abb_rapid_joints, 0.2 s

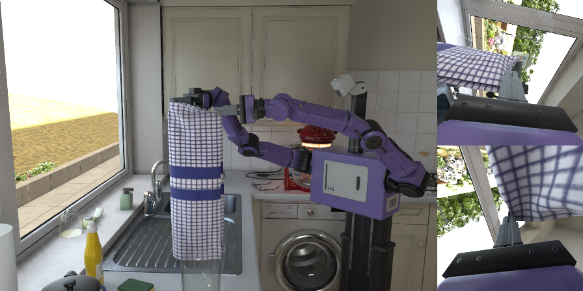R joints 107 32 121 55 -117 -56 37, 769 -310 588, 100 0 -4, 0 100 0, 2. L joints 135 -11 47 36 17 -24 -120, 681 -171 561, 65 -75 -7, 5 -5 100, 3. Torso joints 778. Camera 1502 754 634, -66 -74 -15, -75 66 0
T_ROB_R: MoveAbsJ [107.0,32.3,121.4,54.8,-117.5,-56.0,36.7], vmax, fine, tool0;
T_ROB_R: g_MoveTo 1.8;
T_ROB_L: MoveAbsJ [135.3,-11.4,47.5,36.2,17.1,-23.9,-119.8], vmax, fine, tool0;
T_ROB_L: g_MoveTo 2.6;
Set_torso [777.7];

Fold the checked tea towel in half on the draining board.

T_ROB_R: MoveAbsJ [103.7,39.5,121.4,64.6,-114.8,-58.8,39.6], vmax, fine, tool0;
T_ROB_R: g_MoveTo 2.1;
T_ROB_L: MoveAbsJ [137.8,-7.4,51.0,50.1,15.5,-13.7,-126.1], vmax, fine, tool0;
T_ROB_L: g_MoveTo 1.1;
